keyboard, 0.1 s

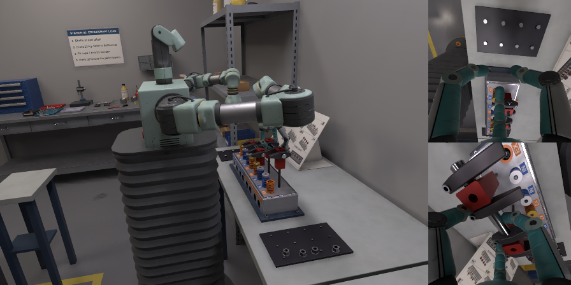R 214 395 1002, 15 99 2, -64 8 77, 58, tips 0 -50 146, 10 6 146, -43 26 146. L 86 401 1453, 0 100 0, 70 0 71, 41, tips 0 28 146, 25 -14 146, -25 -14 147. Base. Camera 625, -2 34 94, 100 6 0

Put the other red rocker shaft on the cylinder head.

R> f1 x15
